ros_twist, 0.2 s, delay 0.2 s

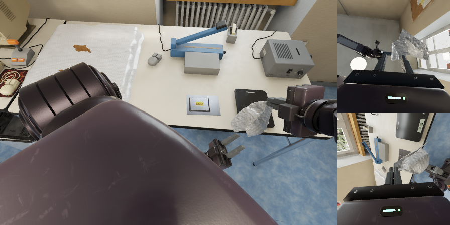R 488 56 1067, 37 60 -70, -37 -60 -71, 2. L 423 41 881, 57 -16 80, 55 80 -24, 40. Camera 97 50 1456, 32 38 -87, 77 -64 0

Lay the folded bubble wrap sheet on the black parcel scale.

right_twist: {linear: {x: 0.000, y: 0.000, z: 0.000}, angular: {x: 0.00, y: 0.00, z: 0.00}}
right_gripper: {position: 0.000}
left_twist: {linear: {x: 0.047, y: -0.016, z: 0.083}, angular: {x: 0.00, y: 0.00, z: 0.00}}
left_gripper: {position: 0.029}
